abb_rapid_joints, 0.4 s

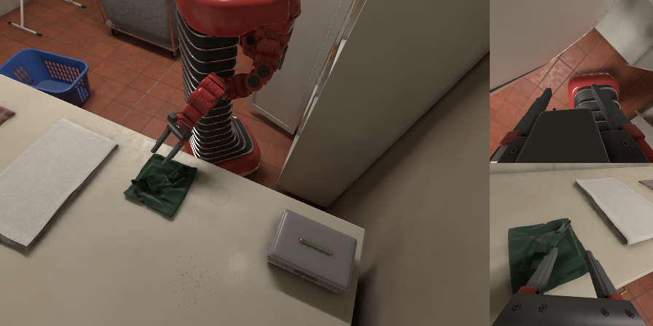R joints 126 15 31 26 37 -33 -149, -451 -494 965, -73 -28 -62, -36 93 0, 56. L joints -7 4 -33 36 -87 -39 -50, 407 169 697, 0 0 -100, 0 -100 0, 80. Torso joints 565. Camera -451 -1032 1750, 29 45 -84, 92 -38 12
T_ROB_R: MoveAbsJ [125.6,14.8,31.1,25.7,37.1,-32.7,-148.9], vmax, fine, tool0;
T_ROB_R: g_MoveTo 55.6;
T_ROB_L: MoveAbsJ [-6.5,4.5,-32.8,36.0,-87.0,-39.1,-49.6], vmax, fine, tool0;
T_ROB_L: g_MoveTo 80.0;
Set_torso [564.9];

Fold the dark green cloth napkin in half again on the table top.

T_ROB_R: MoveAbsJ [130.4,13.4,30.4,25.8,42.0,-29.7,-153.8], vmax, fine, tool0;
T_ROB_R: g_MoveTo 24.6;
